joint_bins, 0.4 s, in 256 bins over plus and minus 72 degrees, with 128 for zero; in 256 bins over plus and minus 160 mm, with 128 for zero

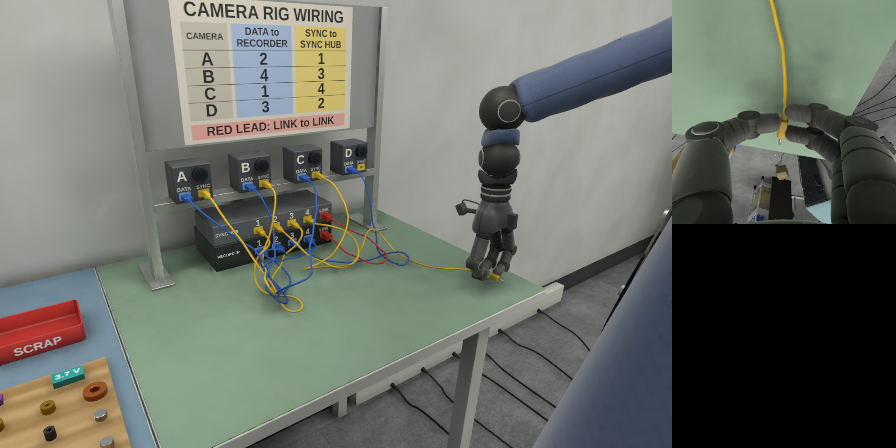R joints 103 59 -125 116 -69 -2 -138, 611 -415 825, -6 -1 -100, 20 -98 0, 3, tips 0 -15 159, 15 10 159, -15 12 160. Torso joints 706. Base. Camera 63 336 1296, 78 -50 -38, -53 -85 2

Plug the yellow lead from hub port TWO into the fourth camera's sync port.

129 128 129 128 127 129 128 0 128 128 128 128 128 128 128 128 128 128 128 128 128
